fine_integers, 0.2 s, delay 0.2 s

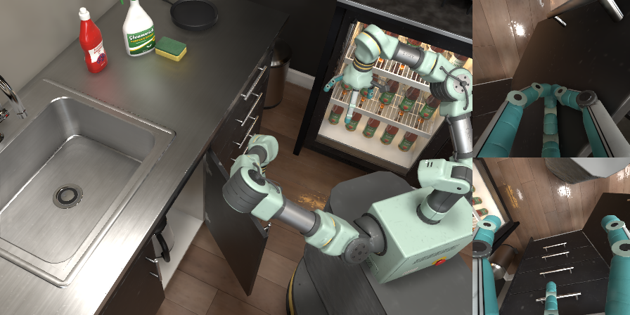R 451 30 940, 0 0 -100, 0 100 0, 142, tips 0 -82 147, 71 41 147, -71 41 147. L 337 406 668, -22 25 -94, -91 29 29, 0, tips 0 5 146, 6 -3 147, -4 -4 147. Camera -289 754 1921, 53 -25 -81, -34 -94 7
45129,2952,93981,1,-31382,17,14210,0,-8181,14668,7074,4071,14675,-7074,4071,14675,33660,40624,66782,17784,-24926,-5179,0,0,518,14622,582,-335,14669,-436,-389,14695

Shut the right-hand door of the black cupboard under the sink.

45112,2956,94015,0,-31397,5,14210,0,-8180,14669,7073,4070,14675,-7073,4070,14675,32957,47286,66573,15984,-26394,-7389,3400,0,-1862,12977,-2362,1341,12099,2573,1426,12028
